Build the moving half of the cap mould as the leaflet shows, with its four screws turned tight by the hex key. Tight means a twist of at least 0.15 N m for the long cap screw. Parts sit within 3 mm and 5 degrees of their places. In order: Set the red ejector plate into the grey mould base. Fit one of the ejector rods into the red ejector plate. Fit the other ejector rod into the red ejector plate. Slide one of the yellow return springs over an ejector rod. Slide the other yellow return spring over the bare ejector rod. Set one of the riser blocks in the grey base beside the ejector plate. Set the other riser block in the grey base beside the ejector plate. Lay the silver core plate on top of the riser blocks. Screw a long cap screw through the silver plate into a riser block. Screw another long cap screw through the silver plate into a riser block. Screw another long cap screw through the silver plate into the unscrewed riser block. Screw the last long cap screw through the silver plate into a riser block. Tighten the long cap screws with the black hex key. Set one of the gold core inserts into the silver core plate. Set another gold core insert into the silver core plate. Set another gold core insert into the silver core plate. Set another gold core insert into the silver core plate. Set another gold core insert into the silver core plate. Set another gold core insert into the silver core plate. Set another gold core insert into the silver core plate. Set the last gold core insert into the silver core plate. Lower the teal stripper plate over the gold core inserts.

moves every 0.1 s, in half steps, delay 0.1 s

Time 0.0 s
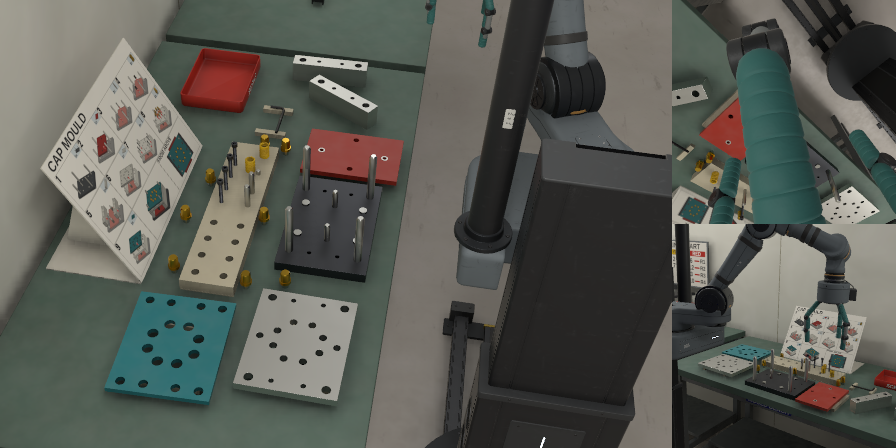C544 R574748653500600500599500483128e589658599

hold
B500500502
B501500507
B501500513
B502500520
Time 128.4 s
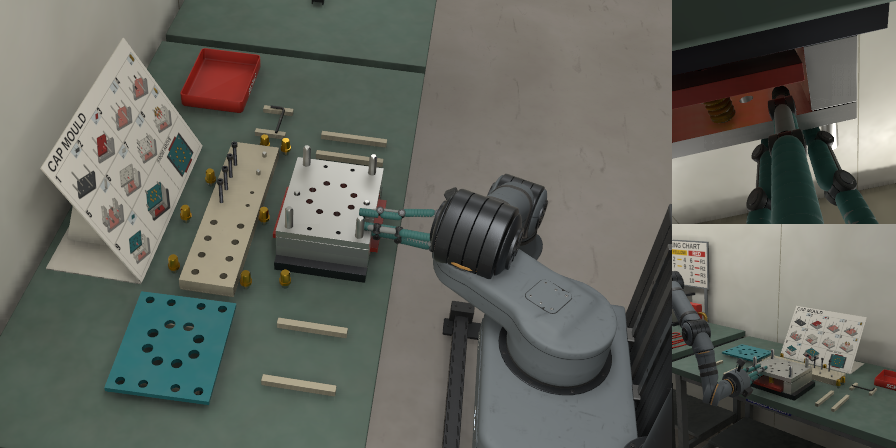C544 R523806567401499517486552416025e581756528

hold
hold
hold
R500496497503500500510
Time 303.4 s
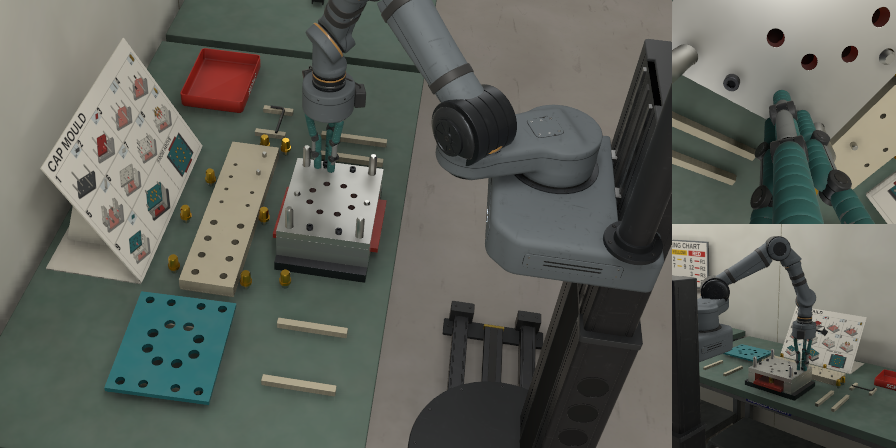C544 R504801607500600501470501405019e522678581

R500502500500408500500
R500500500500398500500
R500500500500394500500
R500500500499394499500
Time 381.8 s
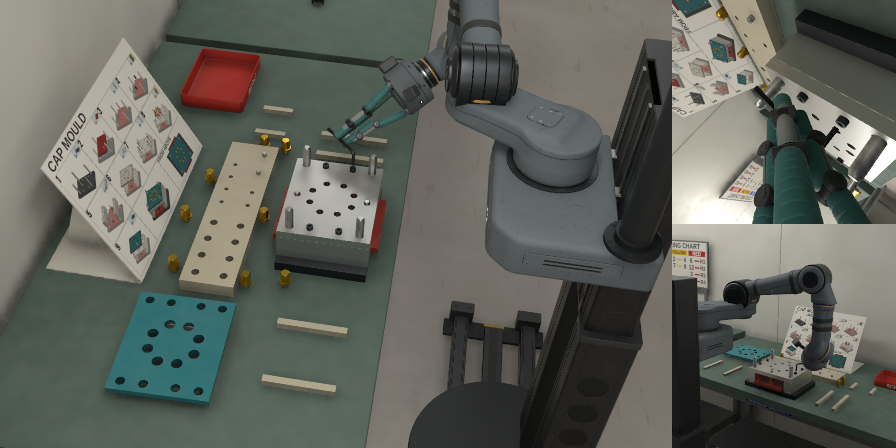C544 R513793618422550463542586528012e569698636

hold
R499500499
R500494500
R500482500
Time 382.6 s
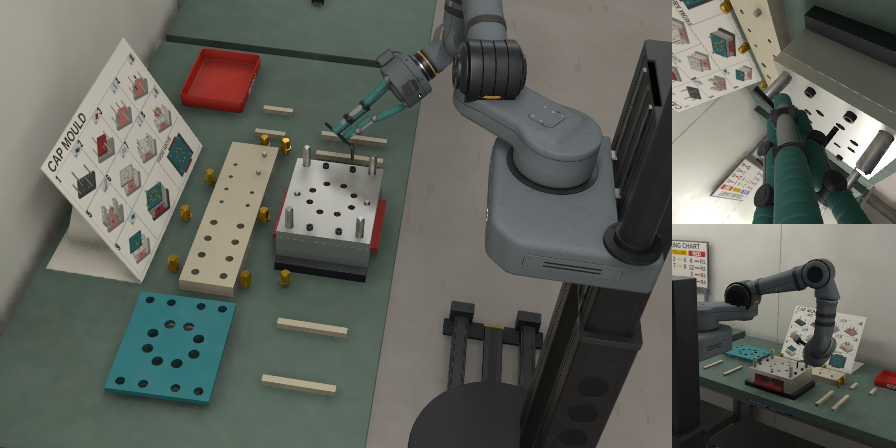C544 R511790620425553461537583541012e565693641

R471516539548456513500
R467524541559446517500
R460528539571434520500
R450526541577428520500
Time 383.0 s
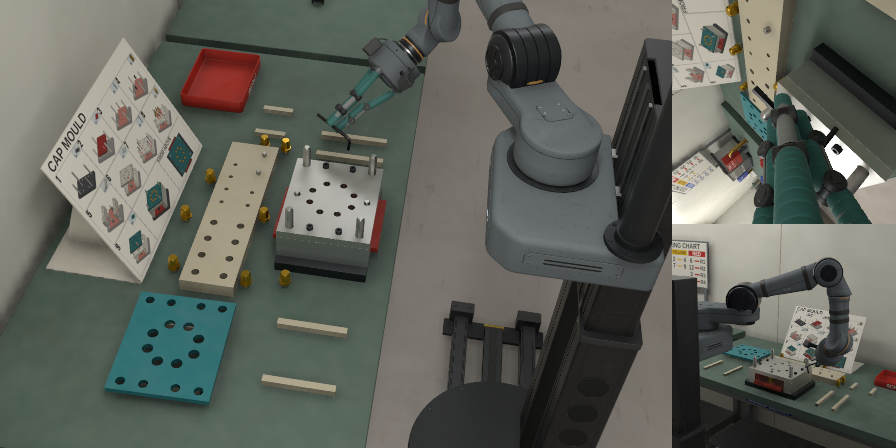C544 R508793629431559457522573565012e564694644

R450524544573434519500
R460522545557450515500
R470520546548456513500
R472520545548456513500
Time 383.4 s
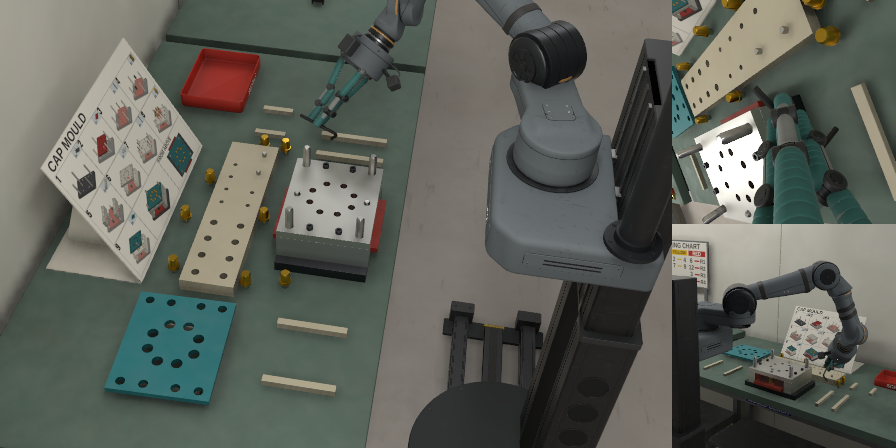C544 R498798638443571460477533591012e557697640

R470520546550456511500
R469520545550456511500
R469520545550456511500
R469518548548456513500
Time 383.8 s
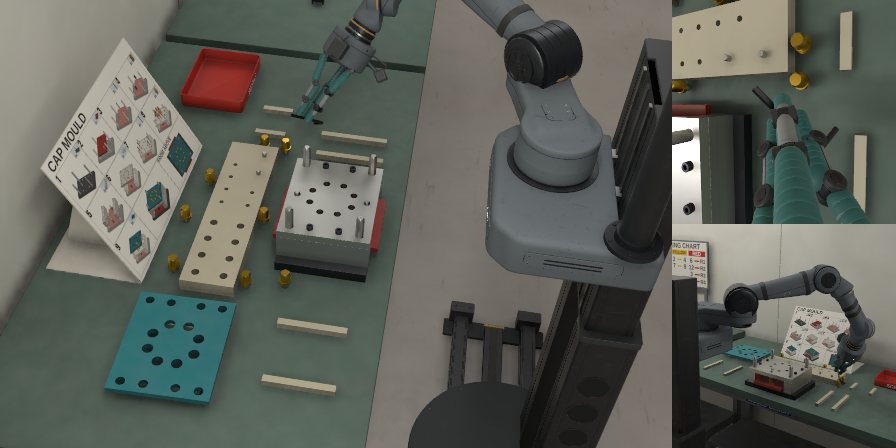C544 R492802648449580469445498583012e552701639

R470518546548456513500e490524490
R469520545548456513500e490524490
R469518545550456514500e497526489
R467518546548456513500e501538490
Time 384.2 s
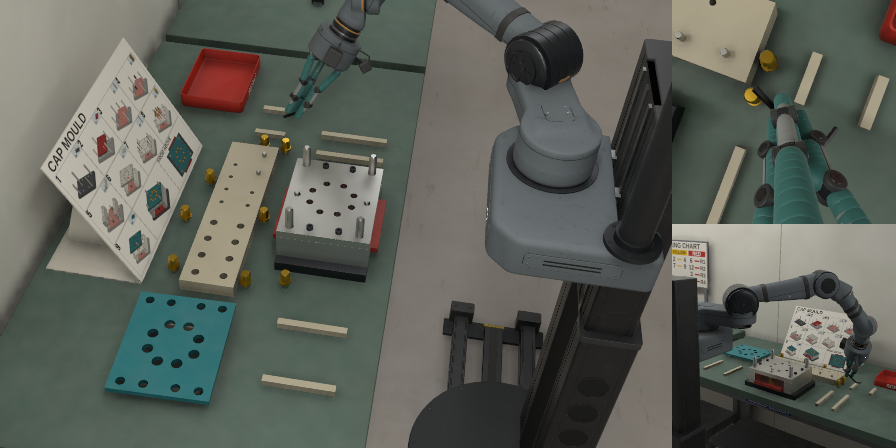C544 R485806658451585481422467554012e550707637

R473524543544460511500e510552490
R477536536537468510500e515570490
R484542523526478508500
R493538510e515564490
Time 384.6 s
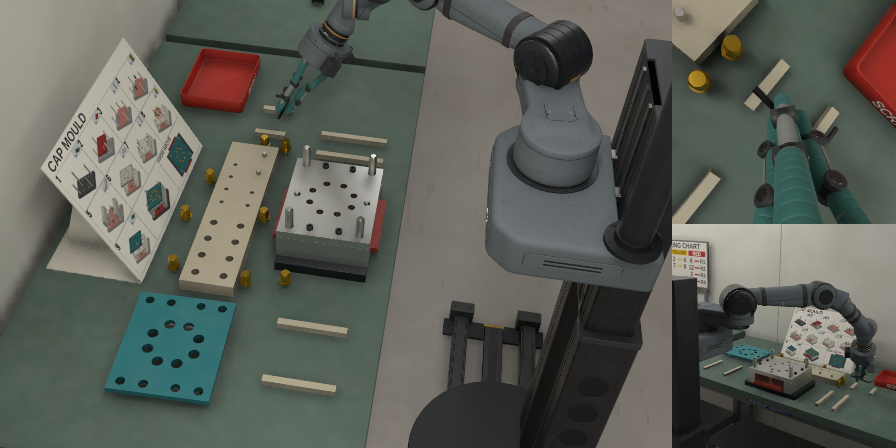C544 R480812667449585492415450518012e551720635

R500528503e517548491
R503514500501502501500e511524494
Re503502497
hold
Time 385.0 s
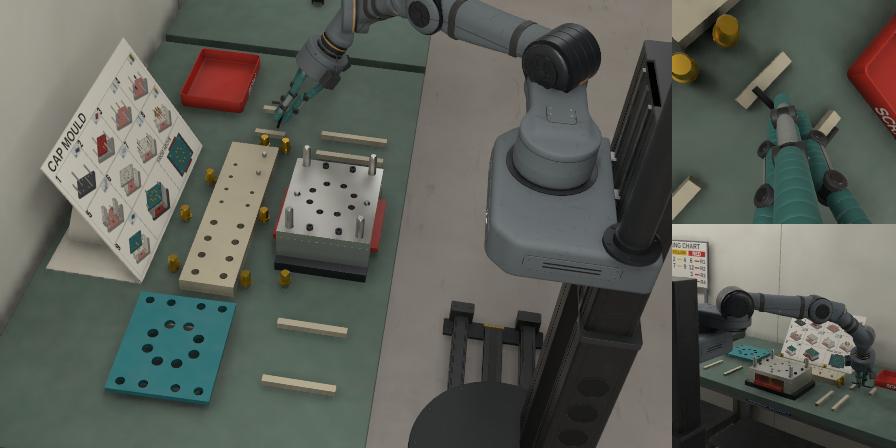C544 R479817668448585495415449514012e553726634

hold
hold
hold
hold
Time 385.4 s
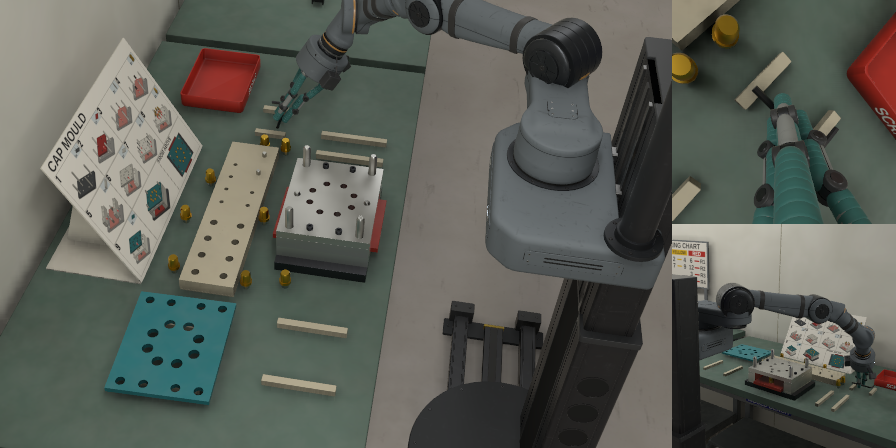C544 R479817668448585495415449514012e553726634

hold
R500498500
hold
hold
hold
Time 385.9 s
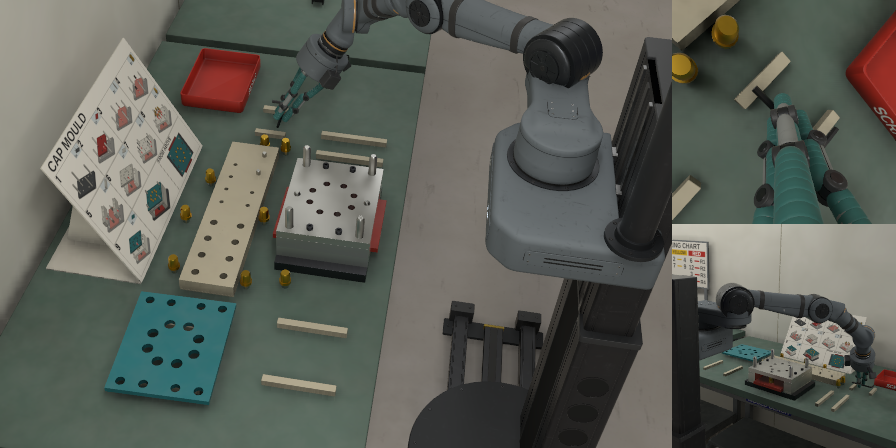C544 R479816668448585495415449514012e553725634

R500506500
R500512500
R500516500
R500516500500498500512e503524500
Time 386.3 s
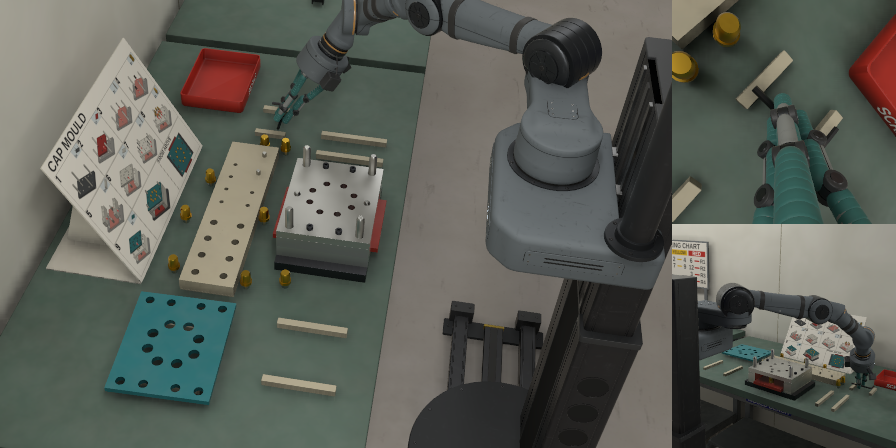C544 R479819668448585495415449514012e553727634

R500512500
R500504500
hold
R500500500
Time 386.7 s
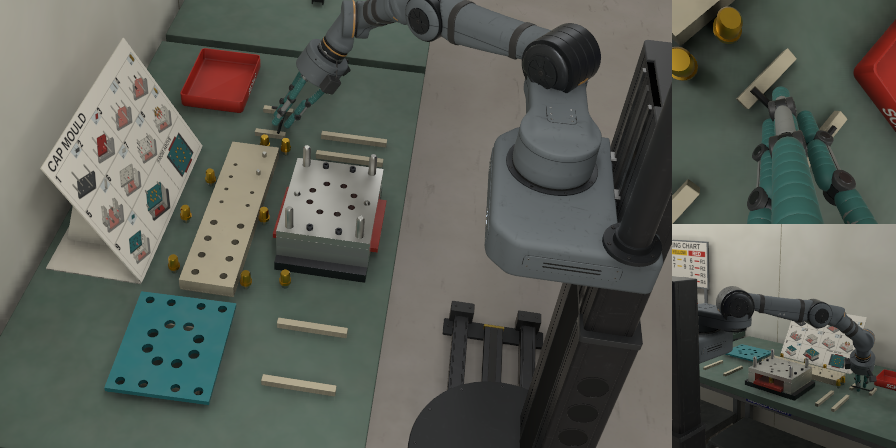C544 R479820668448585494415449513024e553730634

hold
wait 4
R499502499
hold
hold
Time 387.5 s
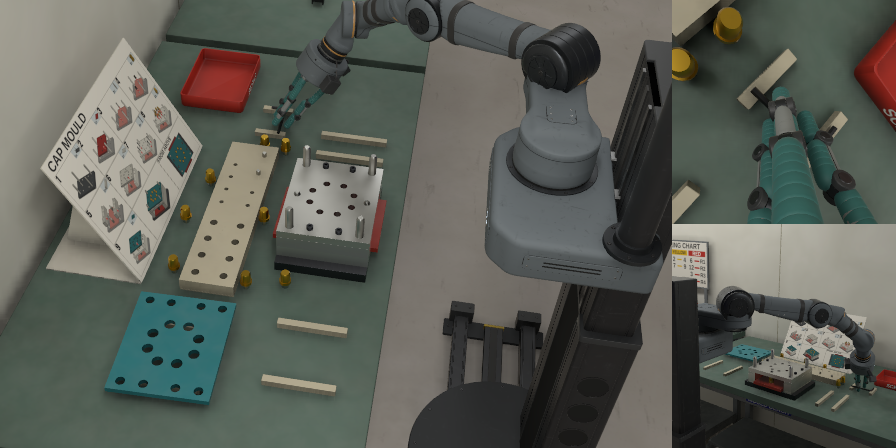C544 R479820668448585494415449514024e553730634

hold
R507490501
R514474502
R519448504
R517430502499504499513
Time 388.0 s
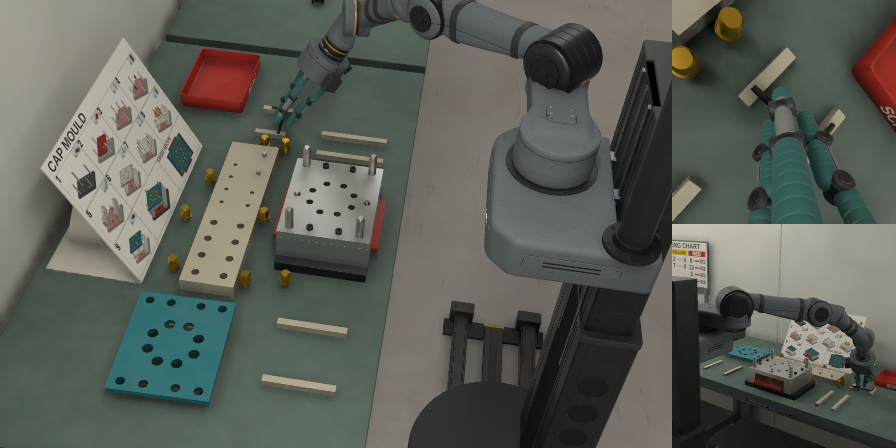C544 R481816668448585494415449514024e555725634

R507436493496518493500
R494452483491532489500
R482474475488546483500
R482492472484556479500
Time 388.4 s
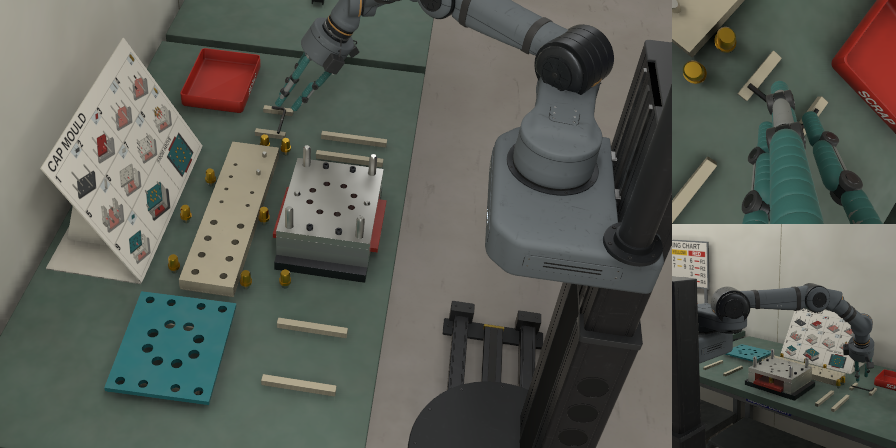C544 R482804666451587500417454530037e554711629

R479500469485560478500
R482500472485560478500
R482498469485560478500
R485500469485560478500
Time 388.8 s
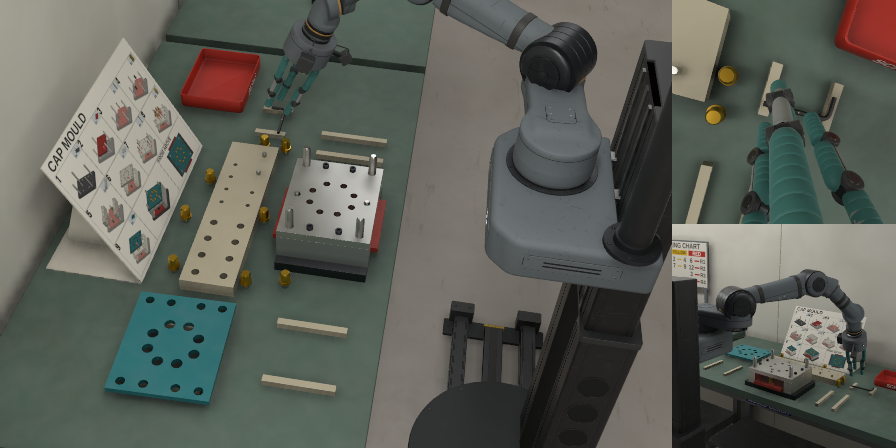C544 R478803660466594507433471569037e540703624

R482500469487560479500
R483500468487560476500
R483498468487560476500
R483500468487560479500
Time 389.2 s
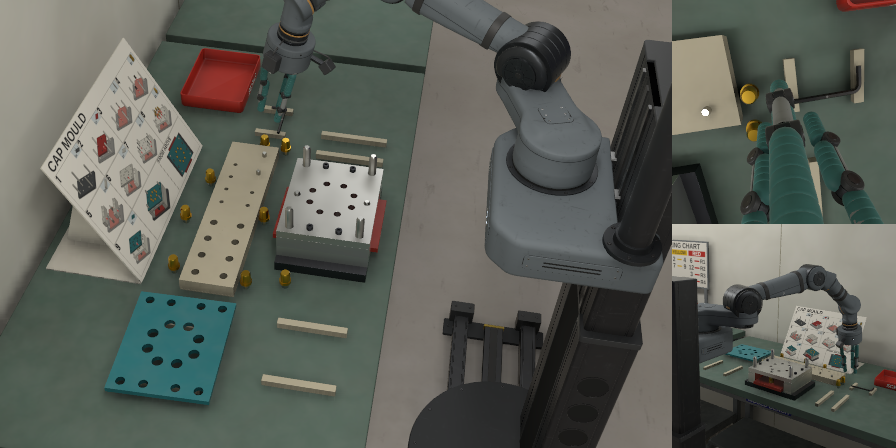C544 R474803653484599506467488594037e526703619

R485506469488558481500
R486510474490550482500
R491520480493530487500
R497528492497512494500
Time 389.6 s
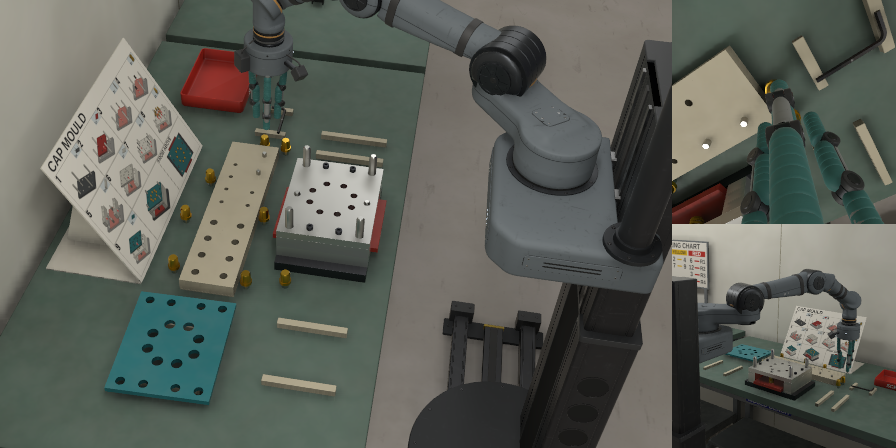C544 R471804647499600500505500600037e516711616

R500520500
hold
hold
hold
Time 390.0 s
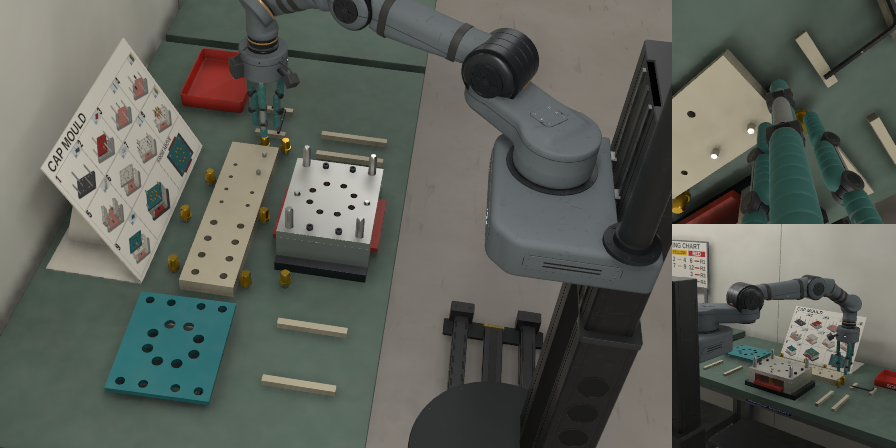C544 R471808647500600500507500600037e515713616

R499508499500500503500
R497516500
R497528500
R496536499
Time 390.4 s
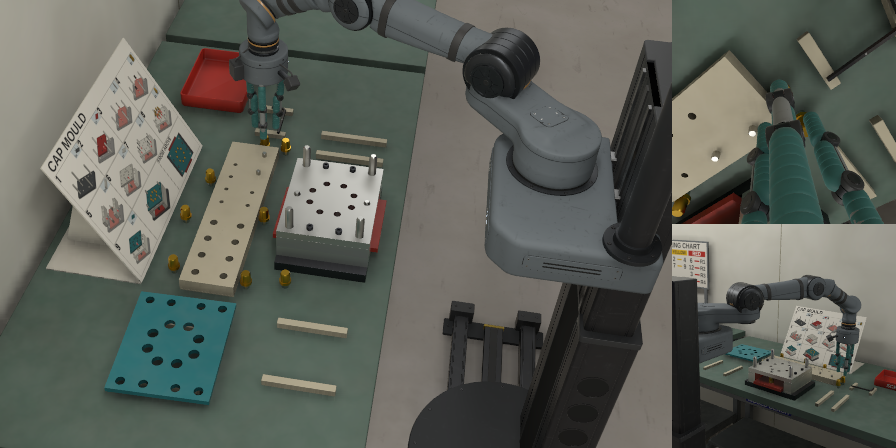C544 R470810647499600500507500600037e515715616

R497534500e500530500
R500522500
R501510501
hold
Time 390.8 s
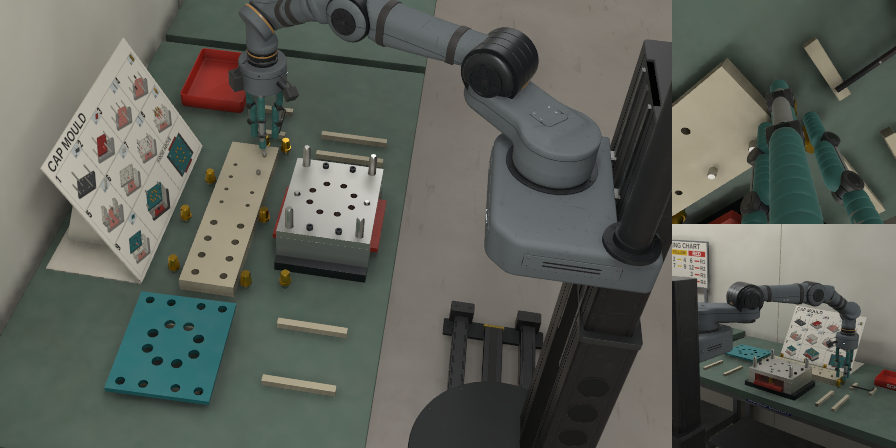C544 R470816646499600500507500600037e515720616

hold
R500502500500500500463
hold
hold
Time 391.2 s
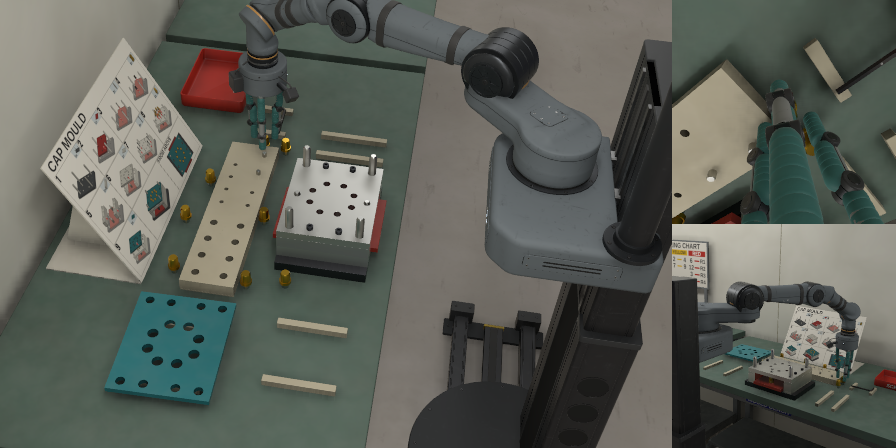C544 R470816646499600500507500600034e515720616

R500500500
hold
hold
hold
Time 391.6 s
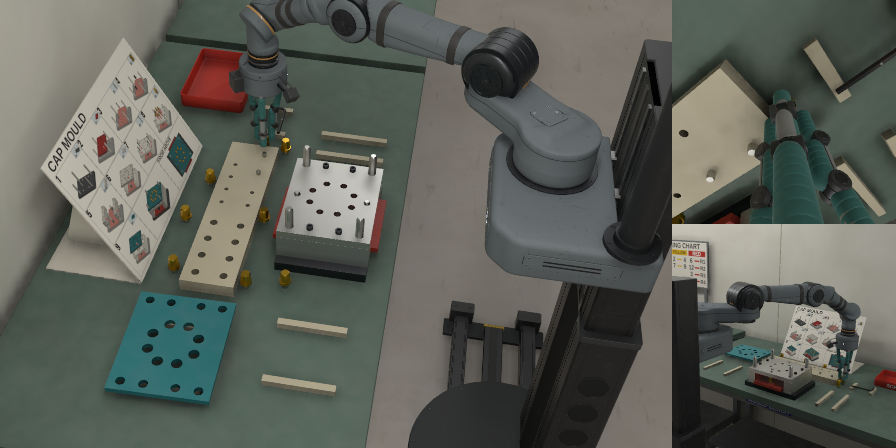C544 R470817646499600500507500600018e515720616

hold
R500498500
R500488500
R500472500
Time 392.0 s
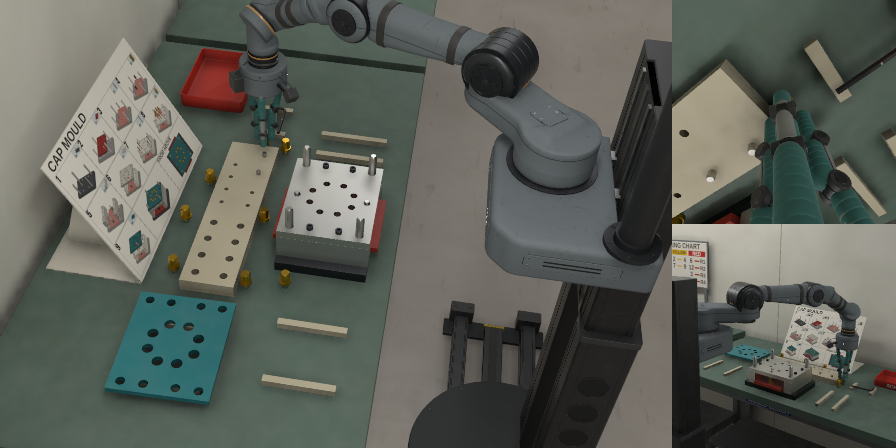C544 R470816646499600500507500600018e515719616

R500448500
R503428497
R507416493
R511414483
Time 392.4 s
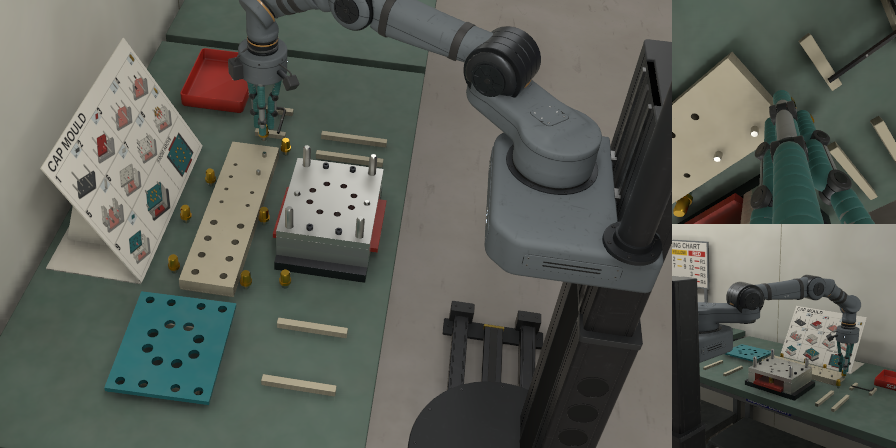C544 R470804646499600500507500600017e517707615

R522422468
R532430451e538422478
R545444435
R554458425
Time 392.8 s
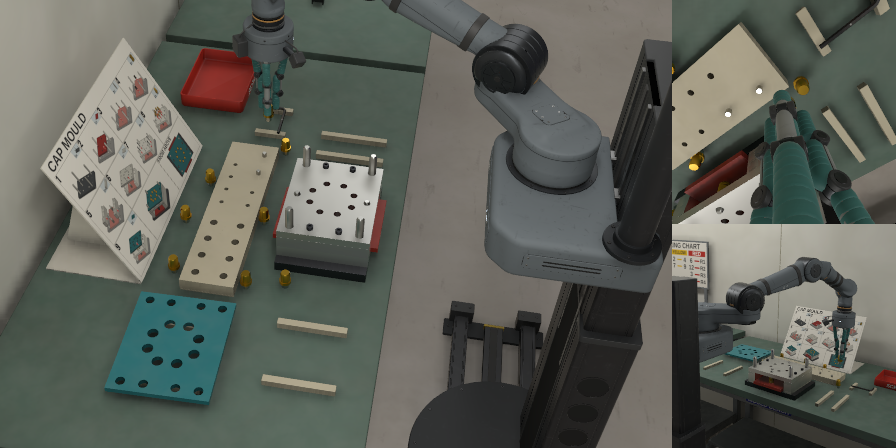C544 R474790640499600501507500600017e522694612

R557470416
R557474413
R557476416
R558476415
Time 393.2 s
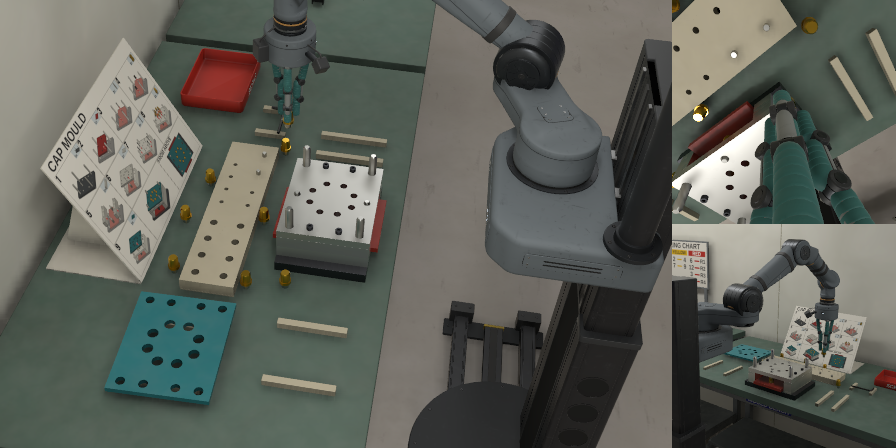C544 R487781620498600501507500600017e536675601

R558478415
R554484416500500497500
R550504424
R543528436
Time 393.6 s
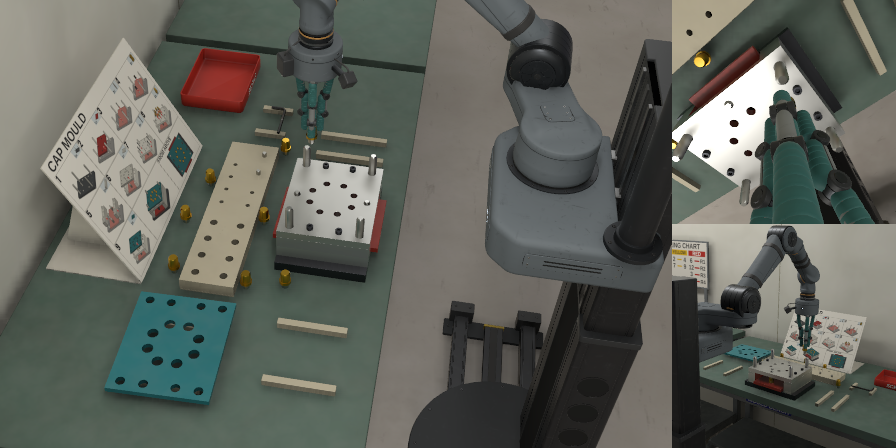C544 R499777602498600501507499600017e545667591

R528550458
R516560477e484530493
R504552490e484530499
R500534497e490524502
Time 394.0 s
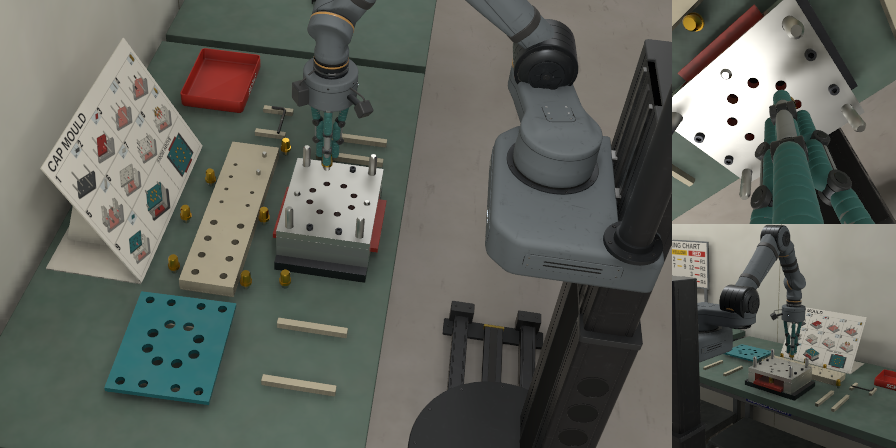C544 R505788594500600501507499600017e542672589

R500514500e496508502
hold
R500500500
hold
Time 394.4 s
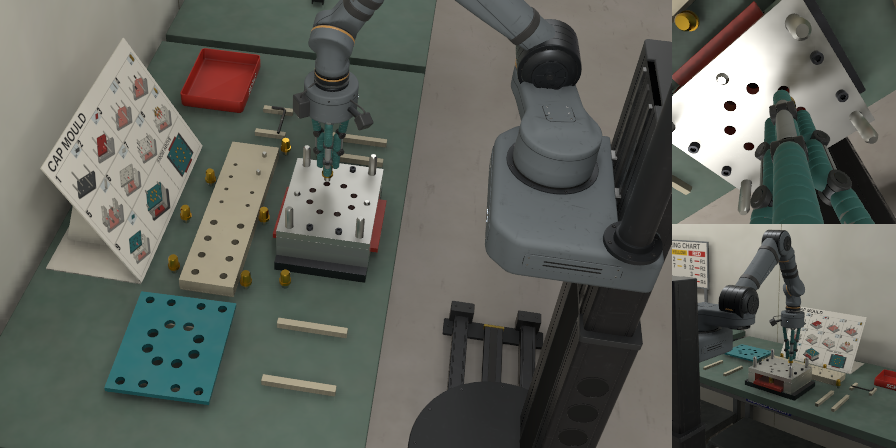C544 R505791594499600500507500600017e542673589

hold
R500506503
R500514503
R500516503
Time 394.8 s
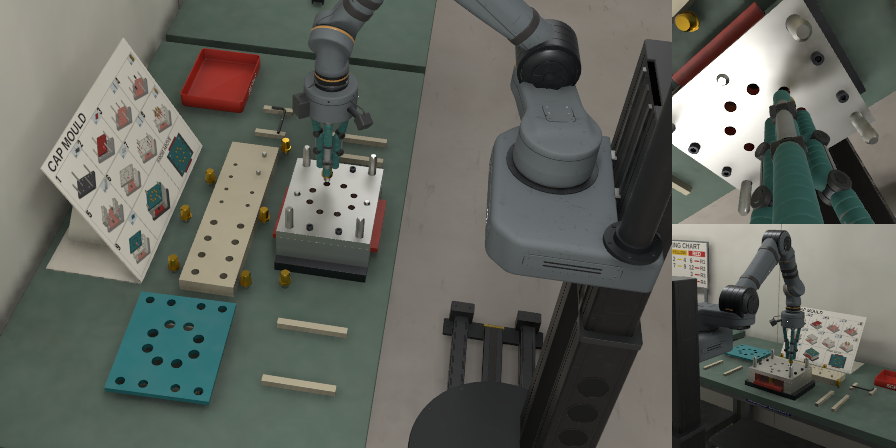C544 R504792594499600500507500600017e541674589

R499516501
R500516500
R500518500
R500516500
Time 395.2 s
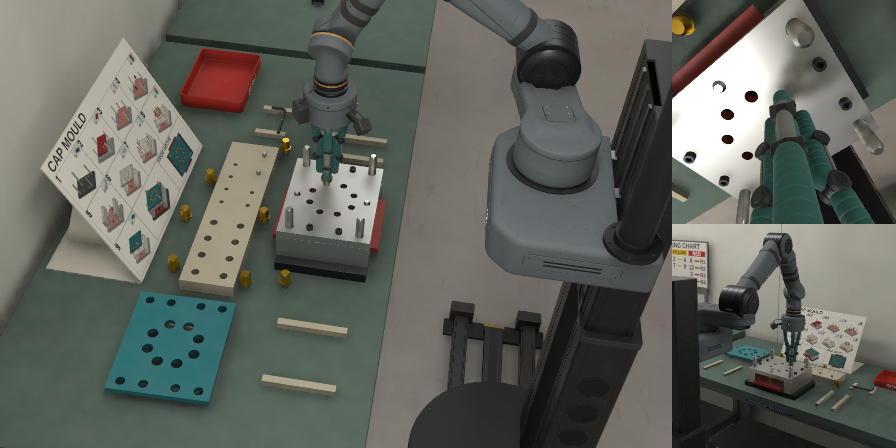C544 R504796594500600500507500600017e539676589

R500512500
R500506500
hold
hold
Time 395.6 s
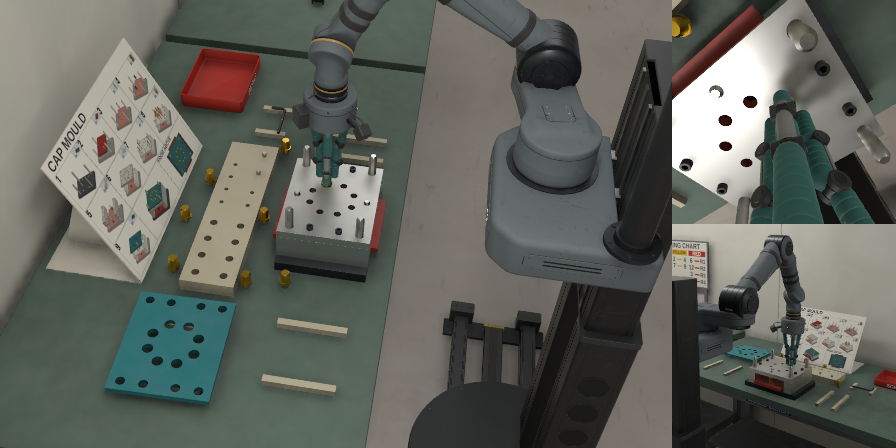C544 R504798594499600500507500600017e538677589

R500502500499500499510
hold
hold
hold
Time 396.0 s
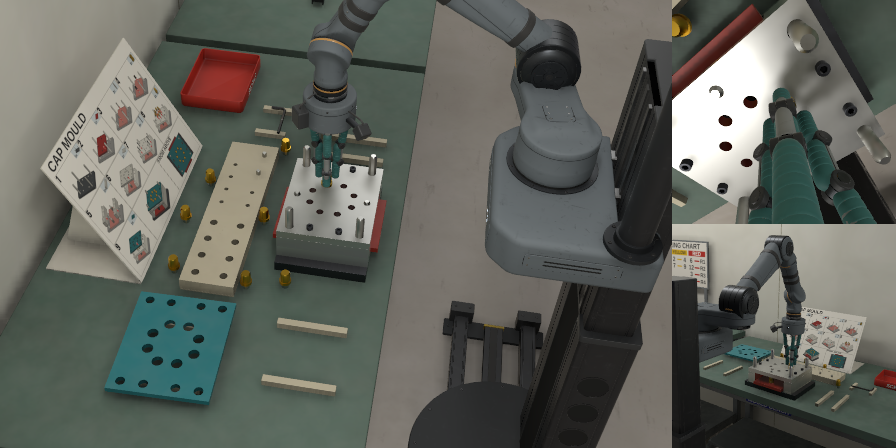C544 R504798594500600500507500600025e538677590

R500492500
R500478500
R483466495
R454458490500496500500
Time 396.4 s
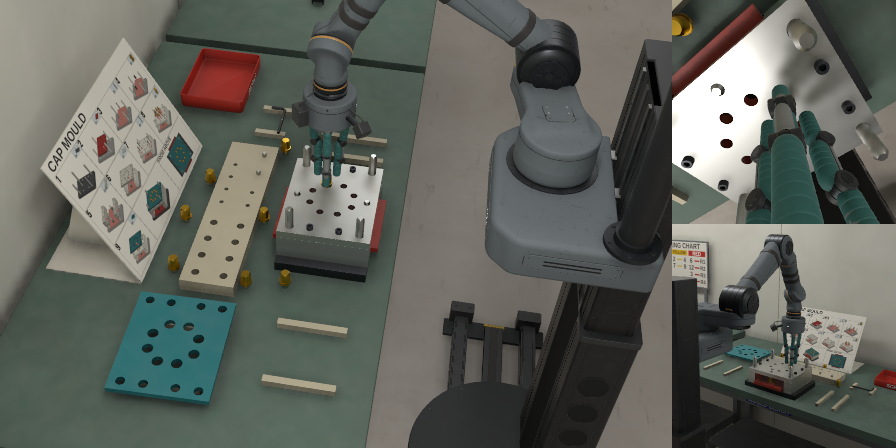C544 R504796594500600500507500600028e539676590

R425468484500494500503
R405492479501494499500
R400520478501492499500
R407538479500492500500
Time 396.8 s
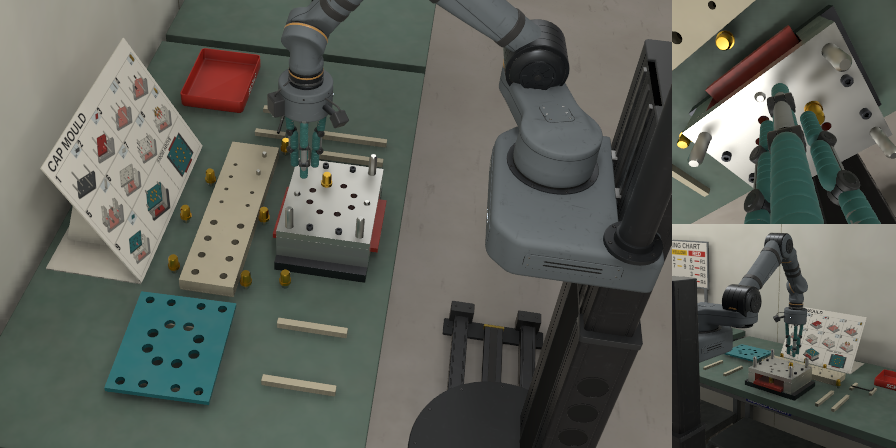C544 R487791591500600500503500600031e527679586

R430552484500494500500e442566489
R454564490e460564493
R477562495500498503500e473550497
R490550499
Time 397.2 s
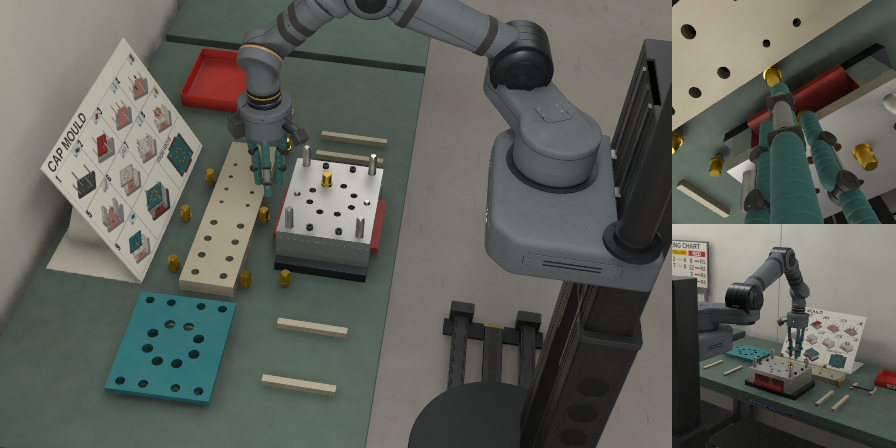C544 R474802588502600500499501600031e516692584

R497530500
R500514500
hold
R501500501
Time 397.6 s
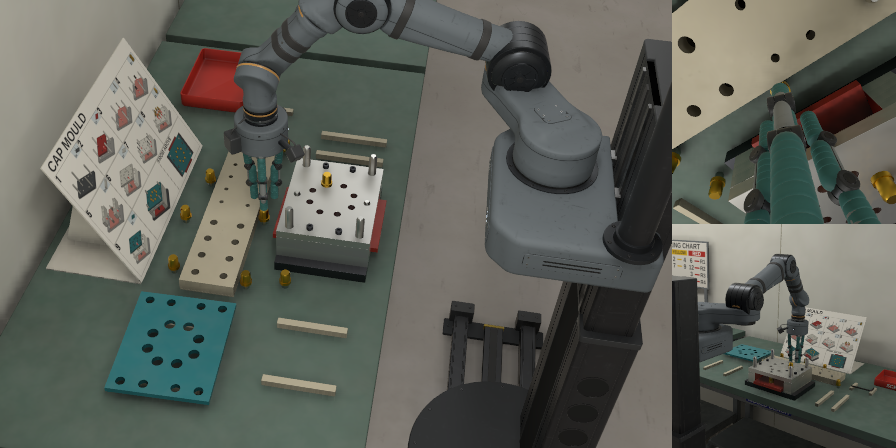C544 R473808588501600499499501600031e515695585

hold
hold
R500508500501506501500
R499518499501510501500
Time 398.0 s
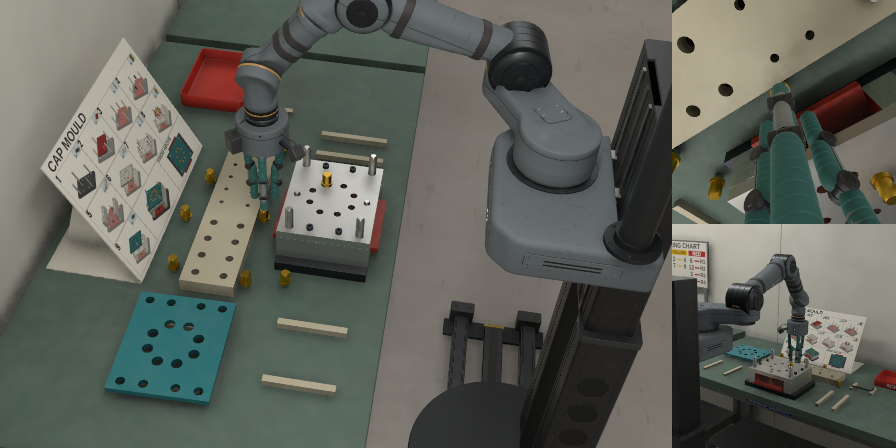C544 R473808588500600500501500600031e515695584

R499530499500512500500
R497536500500510500500
R497532500501506501500
R499522499
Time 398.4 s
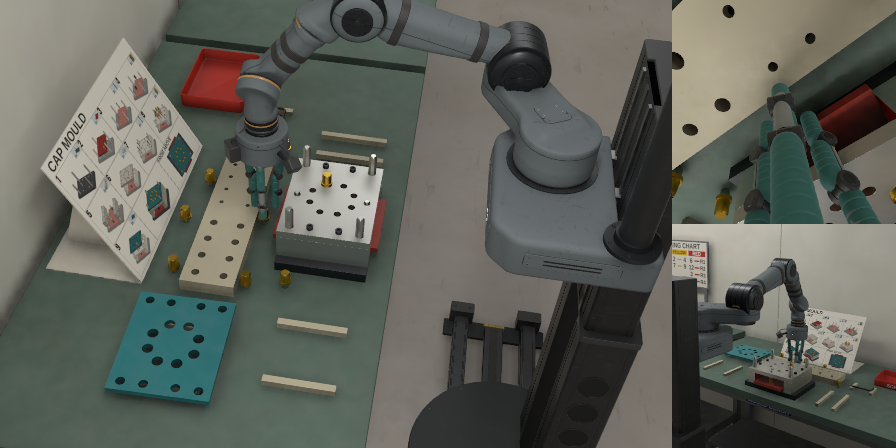C544 R473815588500600500508500600031e513700584

hold
R500502500
R500502500500500500469
hold
hold
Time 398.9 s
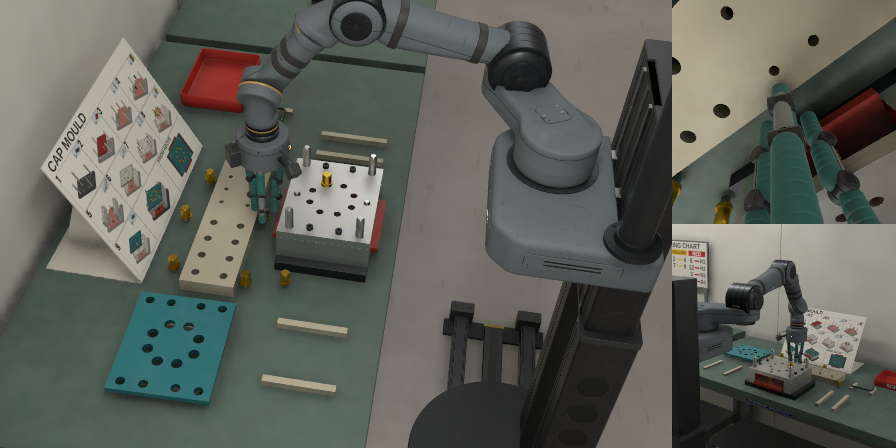C544 R473816588500600501508499600031e513701584

hold
hold
hold
R501502499499500499500
R500500500
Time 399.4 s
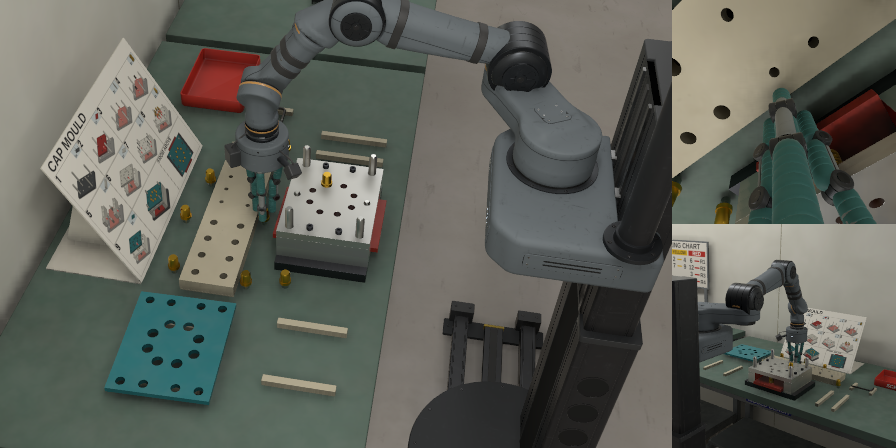C544 R473817588500600501508499600019e513701584

hold
hold
hold
hold
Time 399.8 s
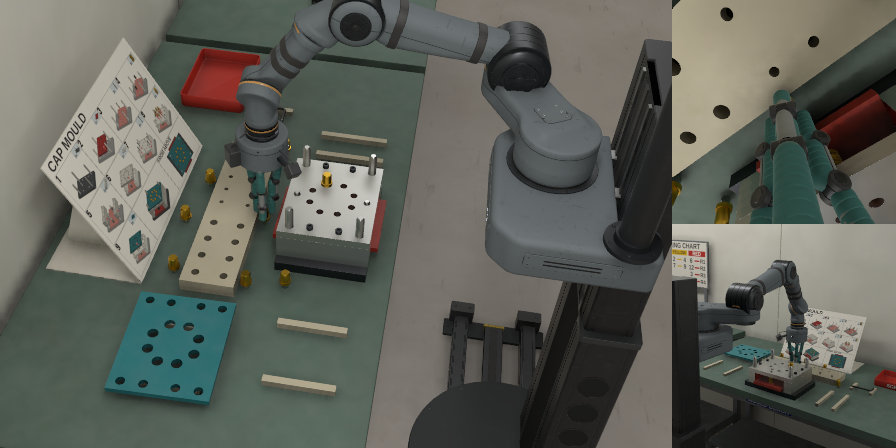C544 R473817588500600500508500600018e513701584

R500492500
R500478500
R500456500
R500432500
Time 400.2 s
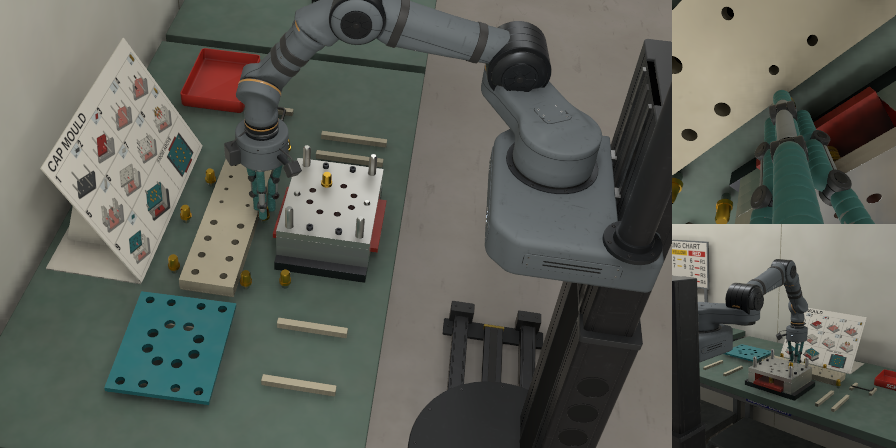C544 R473813588500600500508500600018e514697584

R507416498
R518410495
R541420489
R567436481
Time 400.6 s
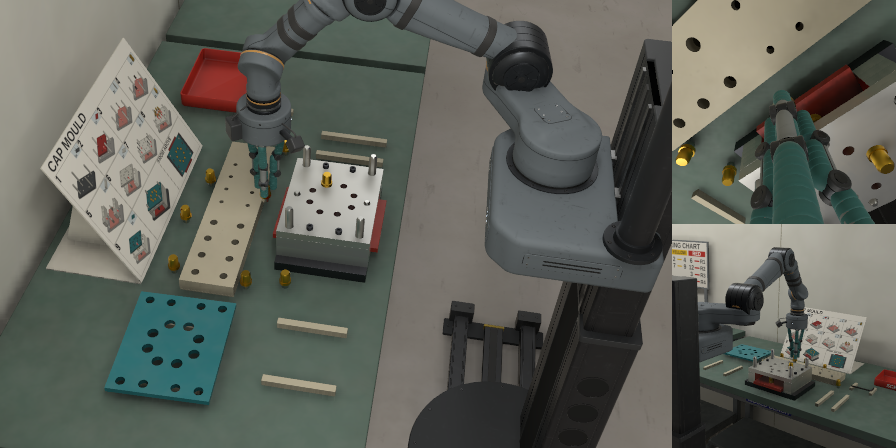C544 R475796587499600500508500600018e522683583

R586456476
R591476476
R573498481e545478493
R539518488e523502496
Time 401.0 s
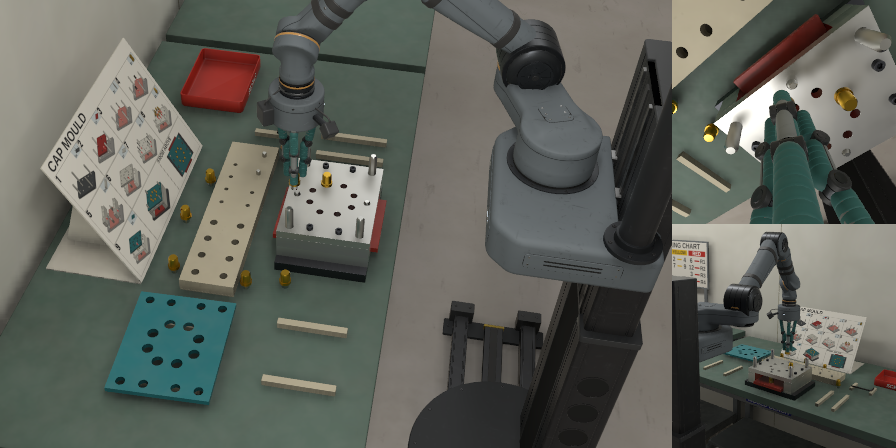C544 R493788582499600501508499600018e536673581

R513522495
hold
hold
hold
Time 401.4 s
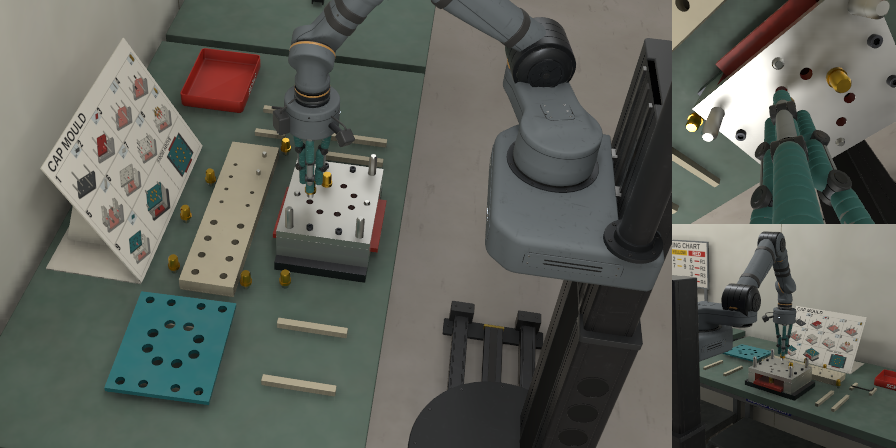C544 R496791581500600500508500600018e536674581

hold
R500510500
R500518500
R500518500501500501500
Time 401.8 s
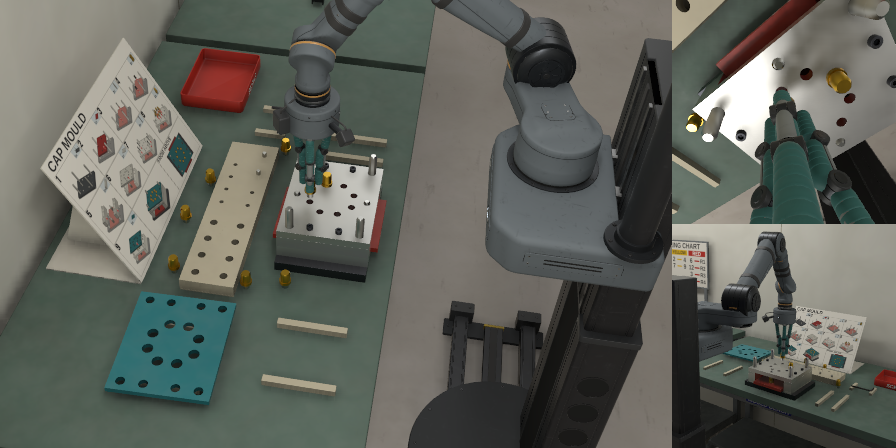C544 R496792581500600500508500600018e535675581

R500516500
R500516500
R500518500
R500518500
